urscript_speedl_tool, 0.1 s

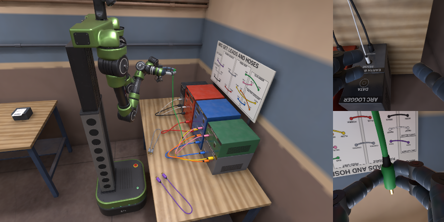R 74 488 1234, 89 14 43, -43 0 90, 12, tips 0 -14 144, 12 14 145, -12 15 146. L -21 751 1671, 35 94 0, -1 0 100, 60, tips 0 39 137, 12 -38 138, -12 -38 138. Base. Camera 1061, 2 56 83, 100 -4 0

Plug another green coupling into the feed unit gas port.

speedl(in_tool([-0.147, -0.027, 0.019, 0.18, -0.14, -0.01]), a=5) # right
rq_move(255) # right
set_thumb([0.000, 0.000, 0.000]) # right
set_index([0.000, 0.000, 0.000]) # right
set_middle([0.000, 0.000, 0.000]) # right
speedl(in_tool([0.000, 0.000, 0.000, 0.00, 0.00, 0.00]), a=5) # left
rq_move(134) # left
set_thumb([0.000, 0.000, 0.000]) # left
set_index([0.000, 0.000, 0.000]) # left
set_middle([0.000, 0.000, 0.000]) # left
set_base([0.000, 0.000, 0.00])
